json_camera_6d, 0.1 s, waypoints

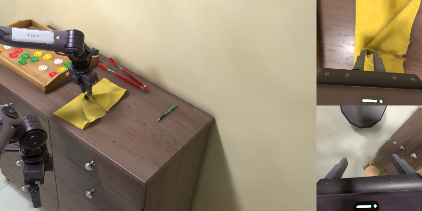R -330 221 1110, -9 75 65, -13 -66 74, 110. L -286 -57 1600, 1 66 76, 81 43 -39, 20. Camera 1079, 9 -75 -65
{"right": {"position": [-0.330, 0.221, 1.110], "rotation": [-0.987, 0.014, -0.158, -0.128, -0.658, 0.742], "gripper": 0.110}, "left": {"position": [-0.286, -0.057, 1.600], "rotation": [0.582, -0.619, 0.528, 0.813, 0.433, -0.389], "gripper": 0.020}}

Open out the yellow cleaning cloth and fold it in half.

{"right": {"position": [-0.330, 0.222, 1.109], "rotation": [-0.987, 0.015, -0.157, -0.128, -0.660, 0.740], "gripper": 0.110}, "left": {"position": [-0.268, -0.062, 1.575], "rotation": [0.395, -0.689, 0.608, 0.919, 0.306, -0.250], "gripper": 0.020}}
